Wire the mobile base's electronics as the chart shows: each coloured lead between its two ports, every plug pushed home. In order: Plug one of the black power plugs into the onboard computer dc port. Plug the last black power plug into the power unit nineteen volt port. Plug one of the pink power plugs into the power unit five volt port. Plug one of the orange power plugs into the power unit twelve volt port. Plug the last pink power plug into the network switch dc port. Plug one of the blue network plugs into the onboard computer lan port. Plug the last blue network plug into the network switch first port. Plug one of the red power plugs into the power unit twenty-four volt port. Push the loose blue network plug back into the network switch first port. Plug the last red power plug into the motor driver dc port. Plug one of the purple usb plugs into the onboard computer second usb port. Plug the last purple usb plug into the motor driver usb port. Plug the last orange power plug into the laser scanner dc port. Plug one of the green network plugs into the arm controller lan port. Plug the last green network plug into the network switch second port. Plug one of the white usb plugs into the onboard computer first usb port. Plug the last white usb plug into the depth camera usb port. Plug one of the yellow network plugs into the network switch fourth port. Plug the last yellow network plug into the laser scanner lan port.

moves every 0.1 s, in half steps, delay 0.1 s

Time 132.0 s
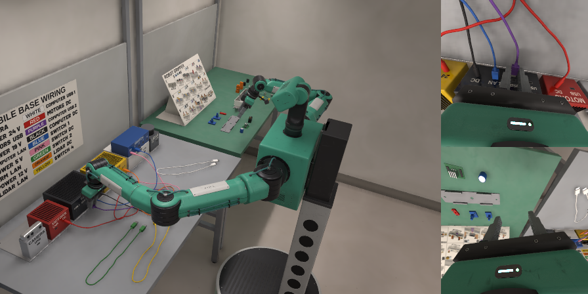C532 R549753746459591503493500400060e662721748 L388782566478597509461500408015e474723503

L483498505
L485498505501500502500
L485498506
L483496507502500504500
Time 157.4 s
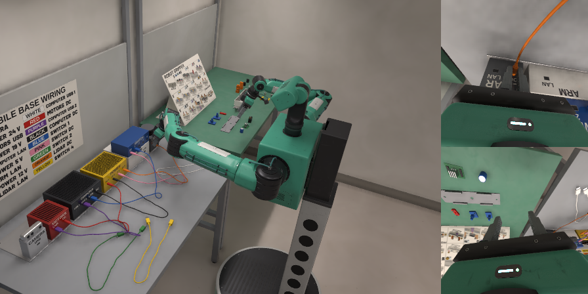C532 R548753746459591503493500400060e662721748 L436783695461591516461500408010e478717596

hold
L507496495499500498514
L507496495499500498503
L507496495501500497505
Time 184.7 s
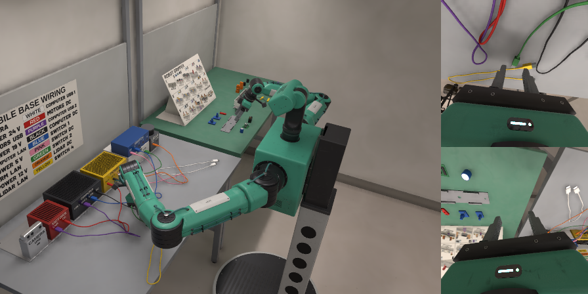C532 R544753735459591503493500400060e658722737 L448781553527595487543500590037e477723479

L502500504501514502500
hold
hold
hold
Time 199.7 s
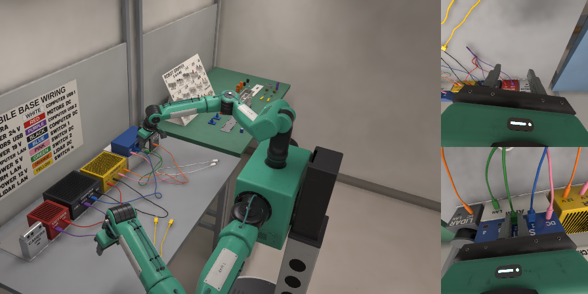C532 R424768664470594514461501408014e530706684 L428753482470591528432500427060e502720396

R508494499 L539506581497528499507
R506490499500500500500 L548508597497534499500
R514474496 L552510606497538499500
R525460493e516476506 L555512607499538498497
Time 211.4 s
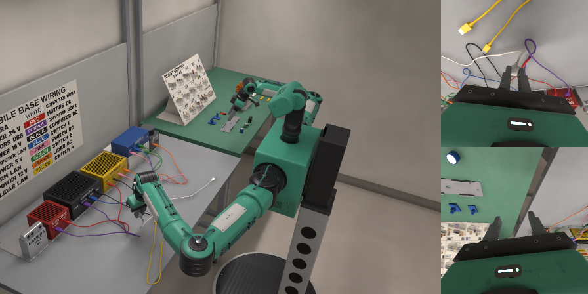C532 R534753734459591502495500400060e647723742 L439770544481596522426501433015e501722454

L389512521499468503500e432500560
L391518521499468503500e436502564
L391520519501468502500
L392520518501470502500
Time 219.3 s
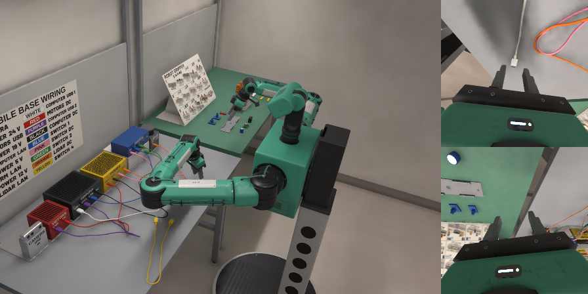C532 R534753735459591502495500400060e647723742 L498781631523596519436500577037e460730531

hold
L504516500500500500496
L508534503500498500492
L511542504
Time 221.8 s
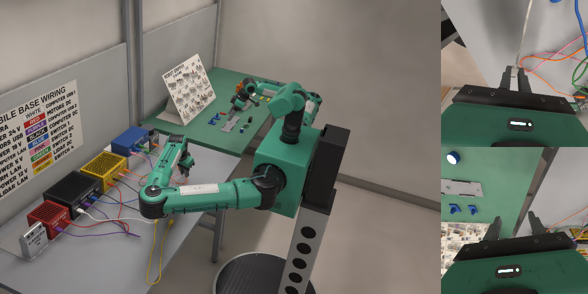C532 R534753734459591502495500400060e647723742 L481771617516595525416500555015e462725513

L423440442500468500500
L422440440500468500500
L423440442500468500500
L423438442500468500500
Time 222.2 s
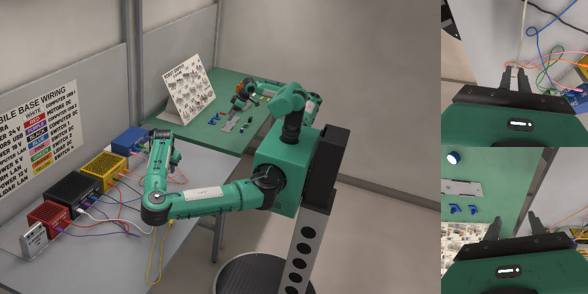C532 R534753734459591502495500400060e647723742 L464758605510595529406500534015e466720499

L425440441498470501500e518470462
L423444437498468501500
L423450433500468500500
L420462425500466500500
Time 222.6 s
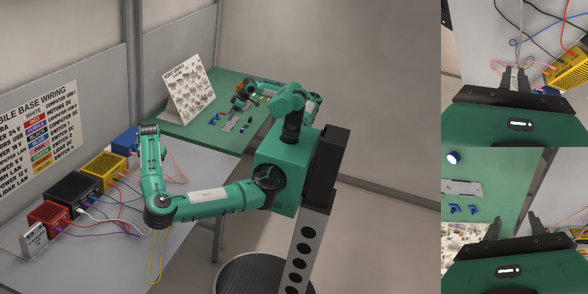C532 R534753734459591502495500400060e647723742 L448746593504595530401500511015e470714490

L421472418501466502500
L426486414501466502500e528498453
L431500410500466500500e529498455
L435510408500466500500
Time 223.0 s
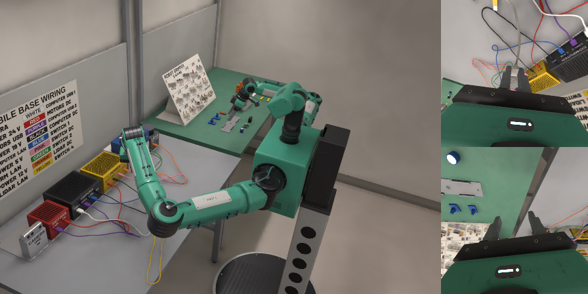C532 R534753734459591502495500400060e647723742 L432742576496595531401500487015e475714481

L436516406498468501500
L436516406498468501500
L437518405500468500500
L439518404501468502500
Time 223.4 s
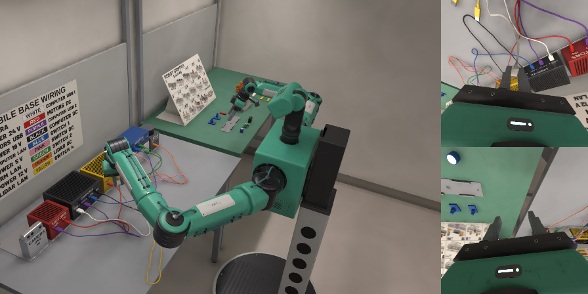C532 R534753734459591502495500400060e647723742 L418745556490595529407501464015e481715472

L440518406501468502500e520502476
L438520407498466501500
L437522409498466501500
L436528412499468503500
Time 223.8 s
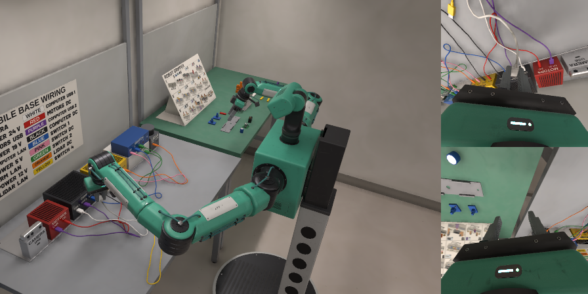C532 R534752734459591502495500400060e647723742 L405750537483595525418501443015e486717467

L436534417501468502500
L433542420500466500500
L432548427500468500500
L430556434499468503500e481508521
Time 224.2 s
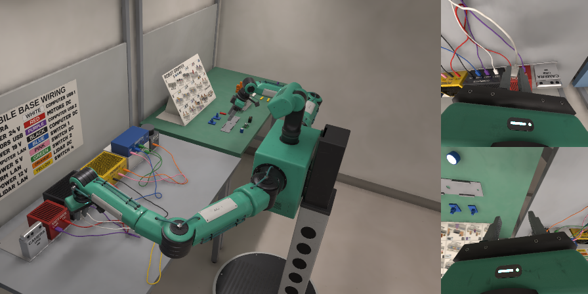C532 R534752734459591502495500400060e647723742 L391758519478595521434501425015e486719466

L433564440499468503500e476512525
L434566443499468503500e472514532
L437568451498470501500
L438558472499476503500
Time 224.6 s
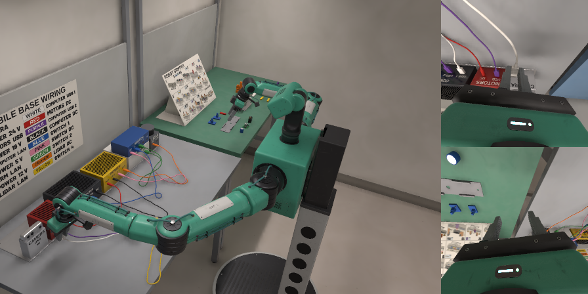C532 R534753734459591502495500400060e647723742 L377772506473595515453501412015e482722471

L443550494499486503500
L454536509501494502500
L467526514500498500500
L483512512
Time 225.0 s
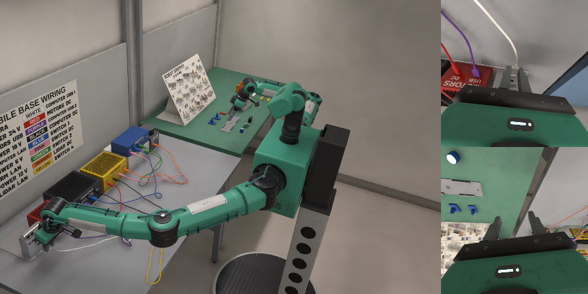C532 R534753734459591502495500400060e647723742 L365782504472595513462501408015e474726482

hold
hold
hold
hold
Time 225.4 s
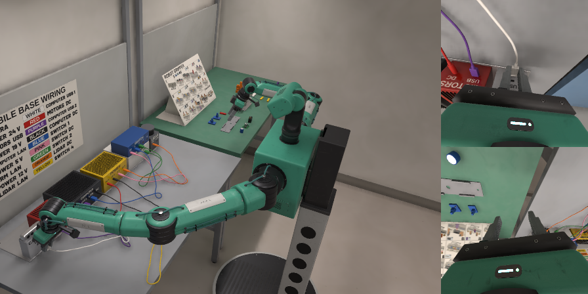C532 R534752734459591502495500400060e647723742 L364783505472595512462500408015e472727486

hold
hold
L503496503
hold
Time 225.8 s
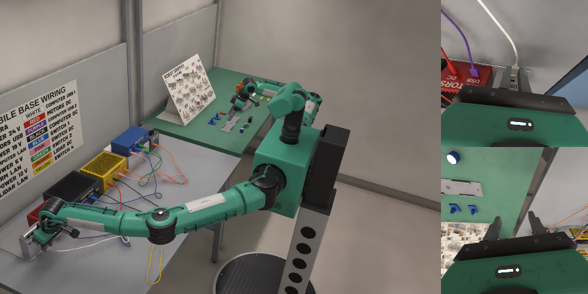C532 R534752734459591502495500400060e647723742 L364783505472595512461500408015e472727486

hold
hold
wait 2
L491498504
L483498505
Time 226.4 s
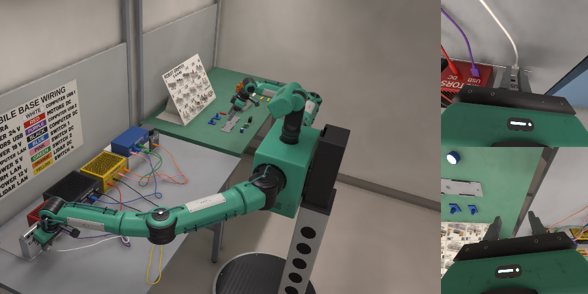C532 R534752734459591502495500400060e647723742 L364783506472595512461500408015e472727486

L482500508497500499500
L487498506
L487496506
L485498506501500502500
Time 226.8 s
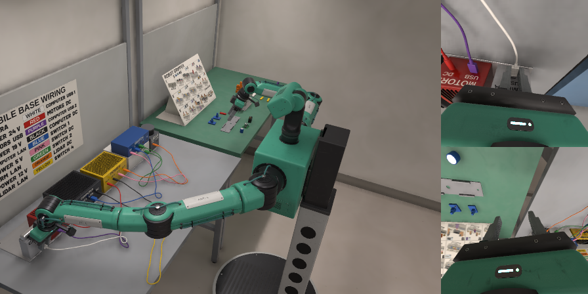C532 R534753734459591502495500400060e647723742 L360783507472595511461500408015e469727493

L482498508502500504500
L480498509
hold
hold
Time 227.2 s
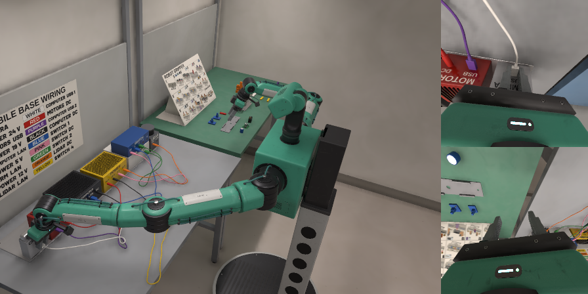C532 R535752734459591502495500400060e647723742 L358783507473596511461500408015e466727500

hold
L496498502
L504498500502500504500
L504498500
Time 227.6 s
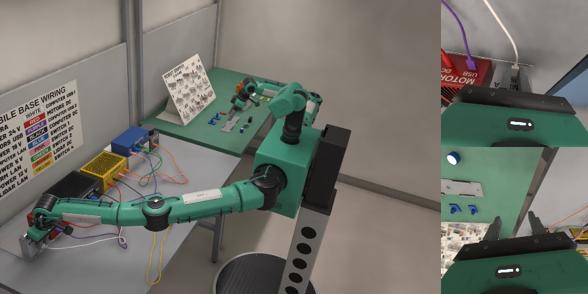C532 R534752734459591502495500400060e647723742 L358783507473596511461500408015e466727500

hold
hold
hold
L503498503500500500515
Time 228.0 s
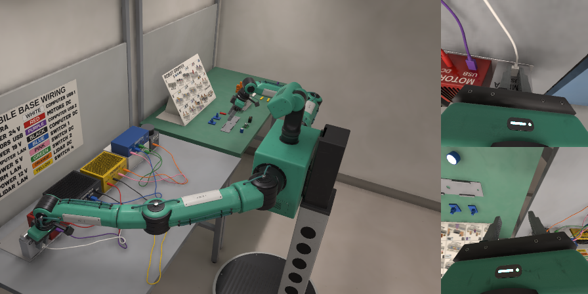C532 R534753734459591502495500400060e647723742 L358783507472595512461500408015e467727497

hold
L504496500500502500506
L506492498
L507486497
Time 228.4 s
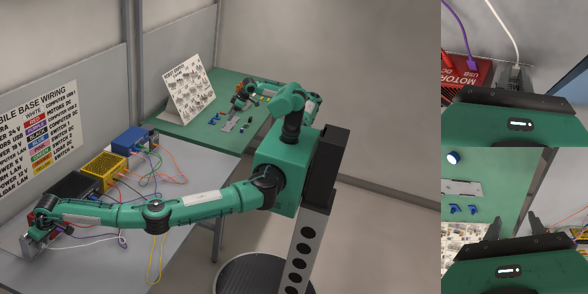C532 R534753734459591502495500400060e647723742 L358783508472595511461500408022e467727497

L515470494
L528454490
L551454498500506500500e535478429
L572466510500514500503e545484418
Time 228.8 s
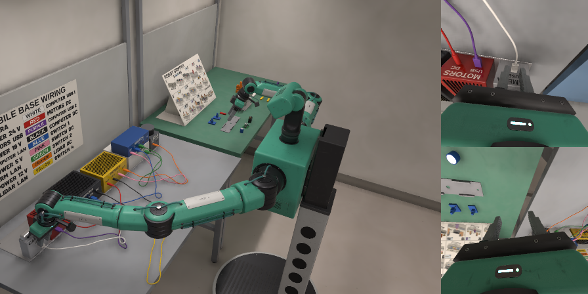C532 R534753734459591502495500400060e647723742 L362776506472595511461500408022e470725491

L591482530502522499500e554492414
L604494549502530499500
L607500556501534497500
L606498559499534498504
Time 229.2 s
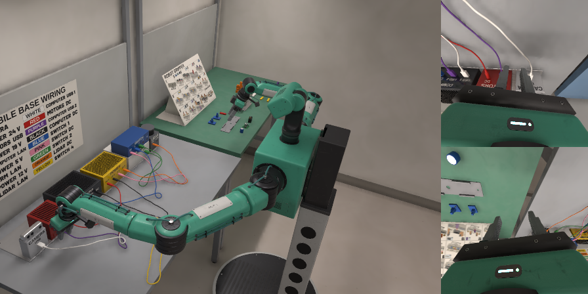C532 R534752734459591502495500400060e647723742 L381773514474595516445499416025e481723472

L605498557500534500500
L605498557502534499500
L603496558501534497500
L603498558501534497504e524494475
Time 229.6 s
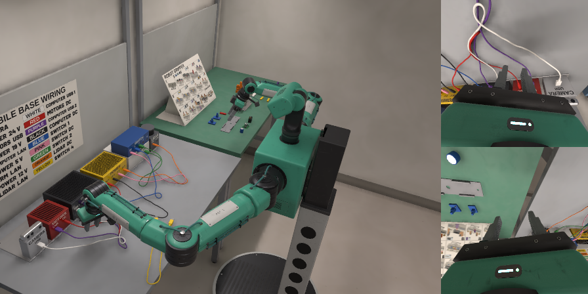C532 R534752734459591502495500400060e647723742 L403773526479595521427499432029e491723462

L605498557501534497500
L605498557501534497500
L604498555499534498500
L604498555500534500503
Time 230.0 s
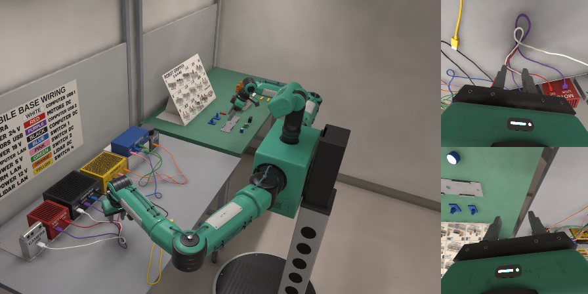C532 R534752734459591502495500400060e647723742 L424772538485595526413499451033e496722457

L602504556502536499500
L600516555501536497500
L594532551499536498500
L585540546500532500500
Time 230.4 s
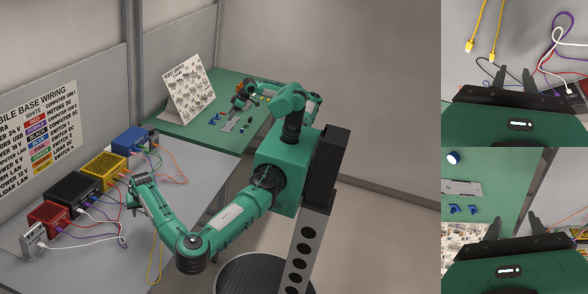C532 R534752734459591502495500400060e647723742 L445775550492596528403499474036e499723455

L565536535502526499500
L544524522501518497500
L523512512
Le494492502
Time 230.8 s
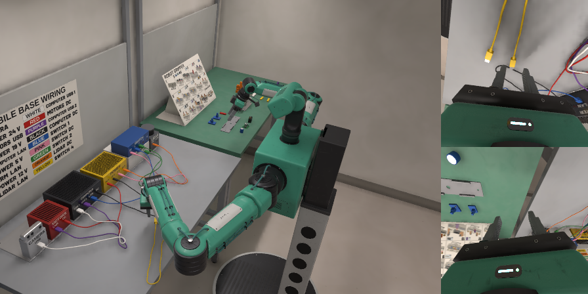C532 R534753734459591502495500400060e647723742 L457781556497596529400500490036e498725456

hold
hold
hold
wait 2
L501498497
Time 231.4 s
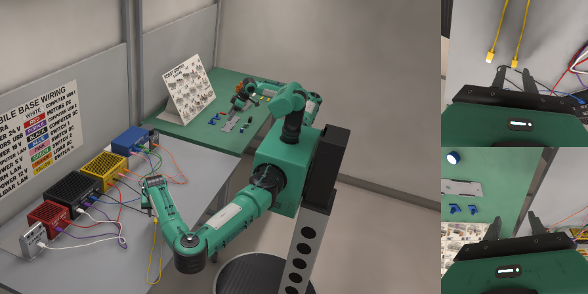C532 R534753734459591502495500400060e647723742 L457782557497596529400500490036e497724456

hold
hold
hold
L502516504501500502496
L504534509501500502493
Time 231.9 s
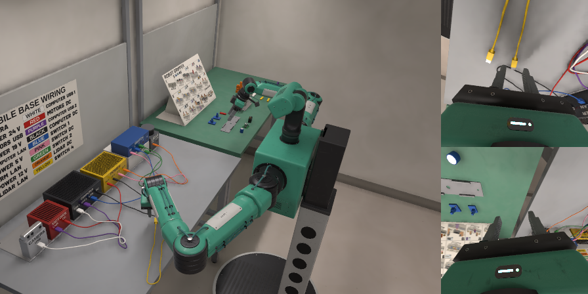C532 R534753734459591502495500400060e647723742 L457782557497596529400500490036e498724456

L503542512500498500500
L501540513
L500532511
L501524508
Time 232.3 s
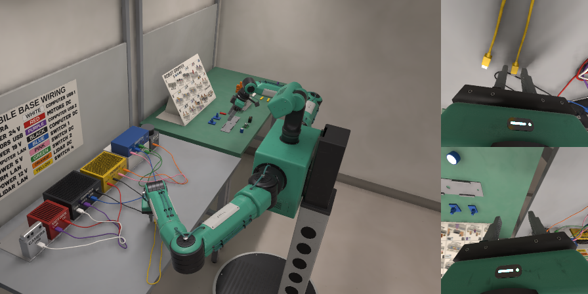C532 R534753734459591502495500400060e647723742 L457790559497596529401500490029e495726458

hold
hold
hold
L502498499500500500470
hold
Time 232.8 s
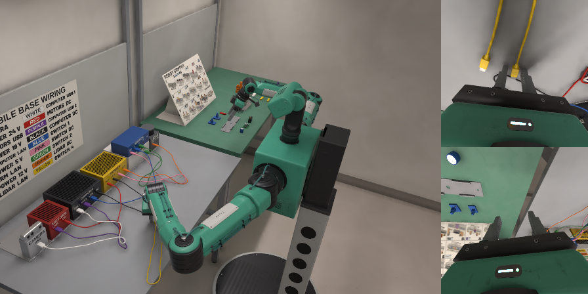C532 R534753734459591502495500400060e647723742 L457793560497596529401500490029e494727459

hold
hold
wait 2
L500476500
L501452506500498500500
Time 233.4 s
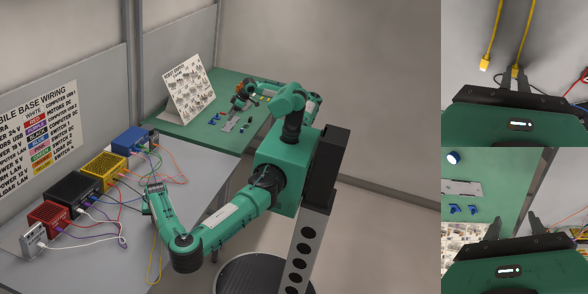C532 R534753734459591502495500400060e647723742 L457793560497596529401500490014e494727459

L498430527500490500500
L498420551500482500500
L496412567500478500500
L496410571500476500500e444474557
